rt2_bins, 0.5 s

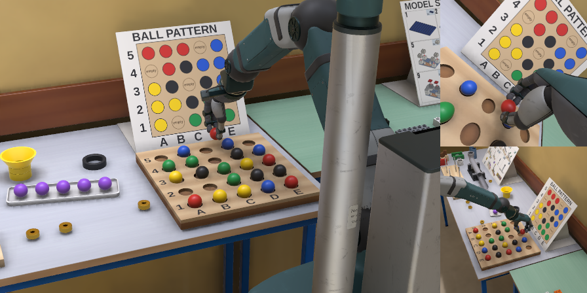R 727 -40 835, 2 -1 -100, 100 -8 2, 24, tips 15 28 124, 24 67 125, 6 67 125. Base. Camera -686 645 1570, 80 -40 -44, -44 -90 1

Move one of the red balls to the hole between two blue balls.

0 129 142 104 128 128 133 231 128 129 128 128 128 128 128 127 128 128 128 128
